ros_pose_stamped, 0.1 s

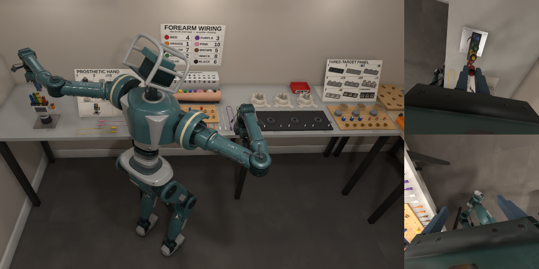R 290 -343 1023, 0 0 -100, -71 -70 0, 110. L -118 751 1064, 0 0 -100, 76 65 0, 16. Base. Camera -728 -755 2120, 60 38 -71, 59 -81 6
right_pose: {position: {x: 0.2900, y: -0.3433, z: 1.0225}, orientation: {x: 0.922, y: -0.386, z: 0.000, w: 0.001}}
right_gripper: {position: 0.1100}
left_pose: {position: {x: -0.1179, y: 0.7510, z: 1.0636}, orientation: {x: -0.418, y: -0.908, z: -0.001, w: 0.002}}
left_gripper: {position: 0.0156}
base: {forward: 0.0000, left: 0.0000, turn_left: 0.000}

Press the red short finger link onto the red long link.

right_pose: {position: {x: 0.2902, y: -0.3434, z: 1.0225}, orientation: {x: 0.922, y: -0.386, z: 0.000, w: 0.001}}
left_pose: {position: {x: -0.1170, y: 0.7507, z: 1.0637}, orientation: {x: -0.418, y: -0.908, z: -0.001, w: 0.003}}
left_gripper: {position: 0.0000}
base: {forward: -0.0002, left: 0.0001, turn_left: 0.000}
